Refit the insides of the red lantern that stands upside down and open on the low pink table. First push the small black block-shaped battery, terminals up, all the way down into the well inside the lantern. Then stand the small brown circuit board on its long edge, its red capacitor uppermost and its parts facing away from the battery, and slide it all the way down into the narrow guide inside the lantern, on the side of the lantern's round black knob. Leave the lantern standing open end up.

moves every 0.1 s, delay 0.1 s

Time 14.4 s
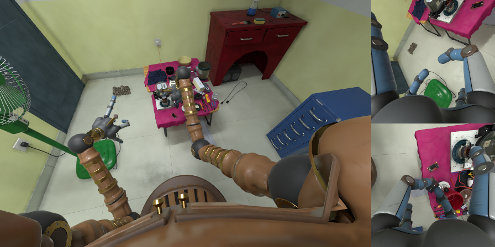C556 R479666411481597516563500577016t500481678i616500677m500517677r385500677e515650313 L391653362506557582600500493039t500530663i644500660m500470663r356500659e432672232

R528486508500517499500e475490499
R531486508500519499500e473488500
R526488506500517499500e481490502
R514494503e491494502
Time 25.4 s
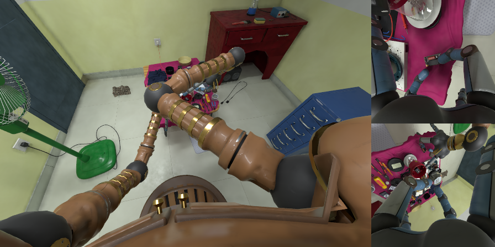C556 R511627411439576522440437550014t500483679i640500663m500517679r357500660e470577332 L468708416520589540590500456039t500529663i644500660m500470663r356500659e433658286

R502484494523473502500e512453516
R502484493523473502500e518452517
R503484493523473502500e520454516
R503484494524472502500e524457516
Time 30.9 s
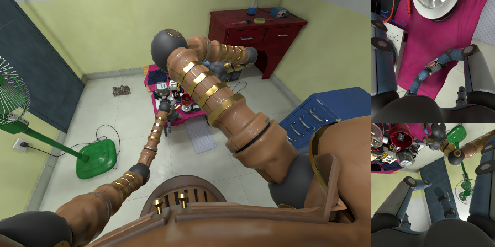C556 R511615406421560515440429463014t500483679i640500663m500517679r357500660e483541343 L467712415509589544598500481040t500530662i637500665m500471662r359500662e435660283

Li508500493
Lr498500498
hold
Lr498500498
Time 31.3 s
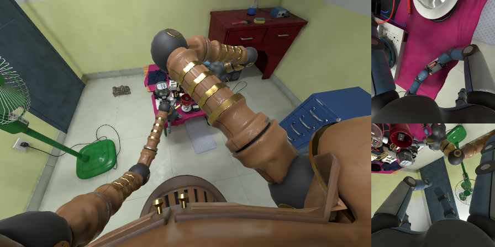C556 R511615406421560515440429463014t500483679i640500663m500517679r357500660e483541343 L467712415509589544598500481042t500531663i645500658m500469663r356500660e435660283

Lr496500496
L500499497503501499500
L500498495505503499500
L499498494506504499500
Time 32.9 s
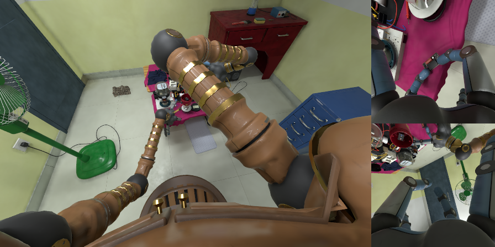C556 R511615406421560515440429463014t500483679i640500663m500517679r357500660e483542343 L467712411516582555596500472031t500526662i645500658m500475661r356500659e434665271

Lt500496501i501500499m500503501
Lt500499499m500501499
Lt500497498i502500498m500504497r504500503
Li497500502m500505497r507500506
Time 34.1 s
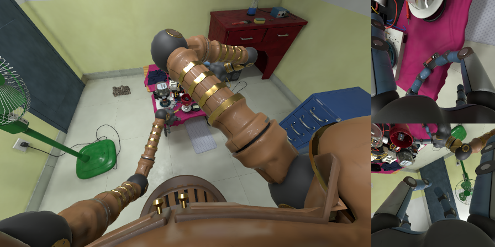C556 R511615406421560515440429463014t500483679i640500663m500517679r357500660e483542343 L467712411516582555596500472023t500522662i635500667m500478662r369500668e434665271

Li494500504r504500503
Li494500504
L500497500
L500494500
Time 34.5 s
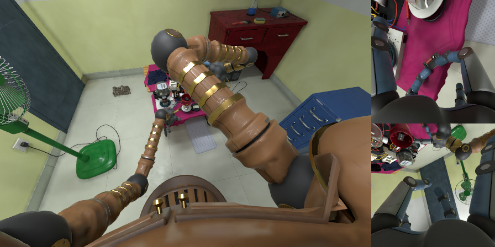C556 R511615406421560515440429463014t500483679i640500663m500517679r357500660e483542343 L467712411516582555596500472023t500522663i628500671m500478662r373500672e434665271

L500493499
L500493499
hold
hold
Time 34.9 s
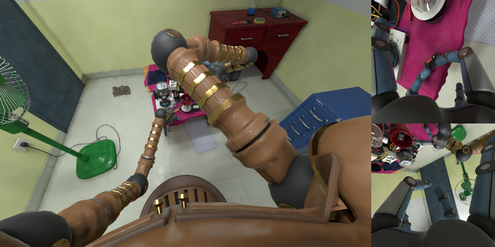C556 R511615406421560515440429463014t500483679i640500663m500517679r357500660e483542343 L467710411516582555596500472023t500522663i627500672m500479662r374500672e434665271

hold
L500479500i501500499r499500499
L500460500501501500500
L498456499504504497500t500497498m500504498
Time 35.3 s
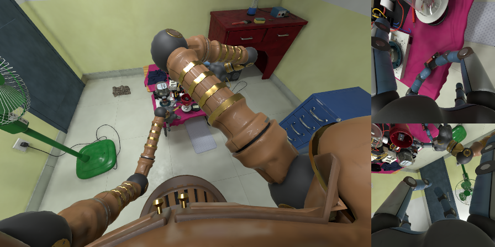C556 R511615406421560515440429463014t500483679i640500663m500517679r357500660e483542343 L467703411516582555596500472023t500522663i627500672m500479662r373500672e434665272

L495460499507507494500i498500501r502500501
L493468498509509493500t500496498i494500503m500505497r505500503
R498500500 L492476498511511492500t500496497i492500504m500506496r508500504
R488508502e500490498 L491481498512512490500t500495497i493500504m500507496r508500504
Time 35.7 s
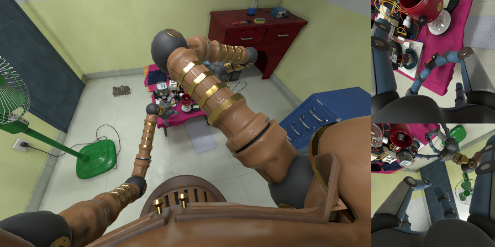C556 R511615406421560515440429463014t500483679i640500663m500517679r357500660e483542343 L465689411527575560593497463023t500521663i625500672m500478663r375500672e432666270

R476517503e497488495 L492480499512512490500i495500503m500508495r506500503
R471520504e490500492 L492481498512512490500i496500502
R471521504e488509492 L491481499512512490500r502500501
R472520504e488510492 L492481499512512491500
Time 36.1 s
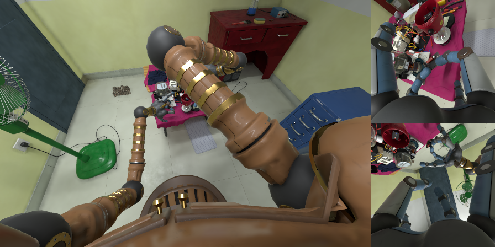C556 R501623408421559514440429463014t500483679i640500663m500517679r357500660e481539341 L462678411551556566582492444023t500521663i617500676m500478663r383500676e429667264

R472520504e488511492 L492481499512512491500
R472520504e488512492 L492481499512512490500
R472520504e487517491 L492481499512512490500
R472520504e487520491 L492481499512512490500
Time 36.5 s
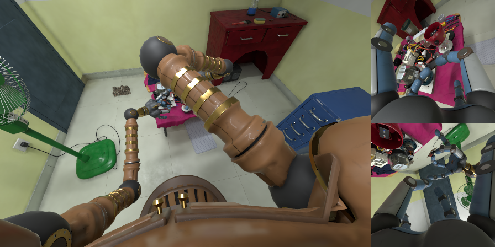C556 R488633410421560514440429463014t500483679i640500663m500517679r357500660e476543337 L459669410569535563569493428023t500521663i616500677m500479663r383500676e425667265

R472520504e489517492 L493481499512512490500
R471520504e491513493 L494481500512512491500
R472521504e493511494 L493482500511511492500
R473521504e494513495 L496489499506507494500
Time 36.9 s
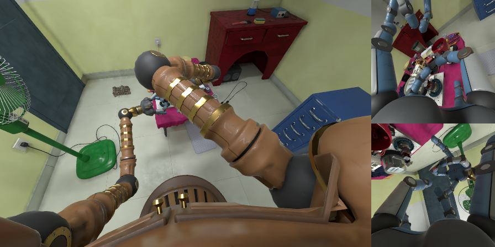C556 R475642413421560514440429463014t500483679i640500663m500517679r357500660e471551333 L457661410583514554555499416023t500521663i616500677m500479663r383500676e422665270

R475519504e494512494
R485510502 L501499500500500500500t500496498i499500500m500505497r501500501
Lt500498498i503500499m500503498r497500499
R501498499 Li507500497r494500497
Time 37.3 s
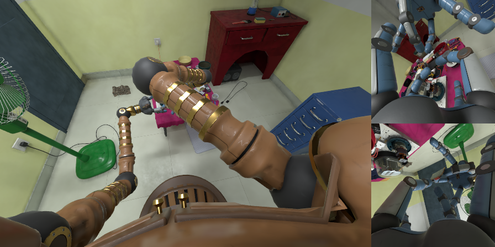C556 R466648414421560514440429463014t500483679i640500663m500517679r357500660e468554331 L456658410585509551552500414023t500521663i616500677m500478663r383500677e421664273

Li509500496r492500496
Lt500498499i507500496r492500496
hold
R501499500 L501499499i504500498r497500498
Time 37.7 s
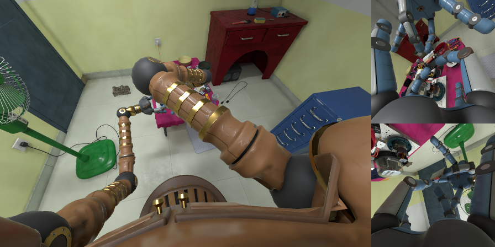C556 R466648414421560515440429463014t500483679i640500663m500517679r357500660e468554331 L456658410585509551552500414023t500521663i625500673m500478663r375500673e421664273

hold
L501499499
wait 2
R497503502
R493507504e499516500
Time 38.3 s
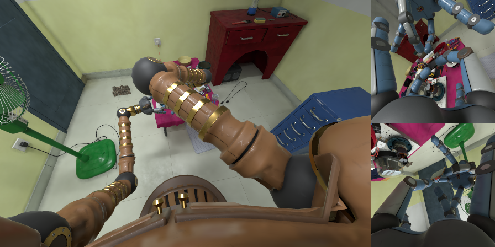C556 R466648414421560515440429463014t500483679i640500663m500517679r357500660e468554331 L456658410585509551552500414023t500521663i628500671m500478662r373500671e421664273

R492508504499500500500e497519499
R491507502e498518498
R492506501
R493505501
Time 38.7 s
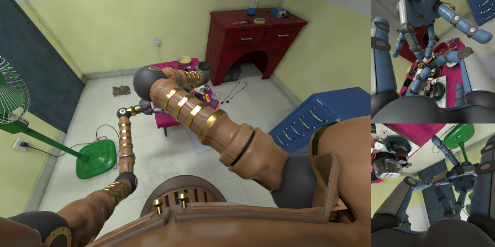C556 R463653416421560514440429464014t500483679i640500663m500517679r357500660e467561330 L456659410585509551552499414023t500521663i628500671m500478662r373500671e421664273

R494505501
R495504501
R497501500
hold
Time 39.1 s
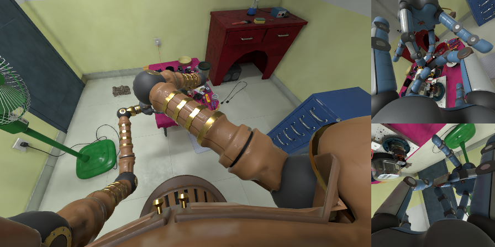C556 R460655417421560514440429464014t500483679i640500663m500517679r357500660e466563329 L456658410585509551552500414023t500521663i628500671m500478662r373500671e421664273

hold
Rt500503500m500497500r497500498
Rt500505500m500495500
Rt500505500m500495500
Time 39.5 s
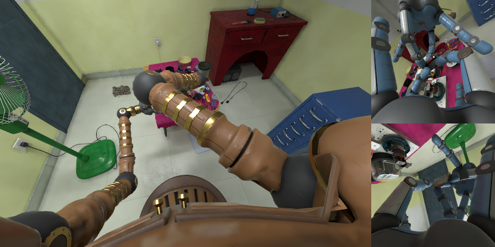C556 R459655417421560514439429464011t500485679i640500663m500515679r355500659e466563329 L456658410585509551552500414023t500521663i628500671m500478662r373500671e421664273

Rt500505500m500494500
Rt500505500m500494500
Rm500494499
Rt500503497i505500496m500494495r502500501
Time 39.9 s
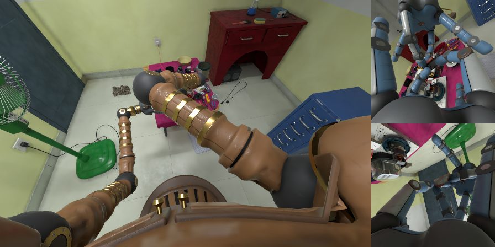C556 R459655417421560514439429464000t500490679i640500663m500510680r354500657e466563329 L456658410585509551552500414023t500522663i628500671m500479662r373500671e421664273

Rt500505495i501500500m500491493r507500506
Rt500505496i495500504r508500506
Rt500506497i491500507m501492496r508500506
Ri492500506r508500506
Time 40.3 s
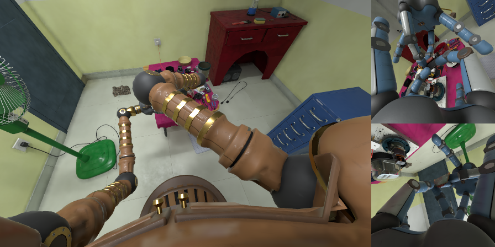C556 R459655417421560514439429464000t500491678i639500664m499508678r361500663e466563329 L456658410585509551551500414023t500522663i628500671m501479662r373500671e421664273

Ri492500506r508500505
Ri494500504r508500505
Ri495500503r508500505 Lm500502499r499500499
Ri498500501r507500504 Lt500499500m500501500r499500500
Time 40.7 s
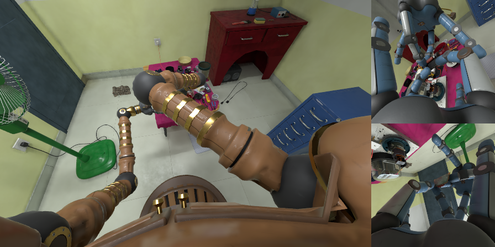C556 R459655417421560514439429464000t500491678i630500670m500509678r370500668e466563329 L456658410585509551552500414023t500522663i628500671m500479662r373500671e421664273

Ri497500501r507500504 Lt500501500m500499500r500500501
Ri496500502r507500504 Lt500502500m500498500r501500501
Ri495500503r506500503 Lt500503500m500497500
Ri494500503r506500503 Lt500505500i507500496m500495500r494500495
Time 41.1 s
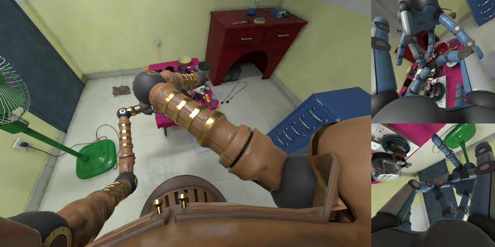C556 R459655417421560514439429464000t500491678i625500673m500509678r378500673e466563329 L456658410585509551552500414025t500522663i628500671m500478662r372500671e421664273

Li512500492r488500491
Li511500492r485500489
Ri497500501r502500501 Lm500498501r489500492
Li505500496r492500494
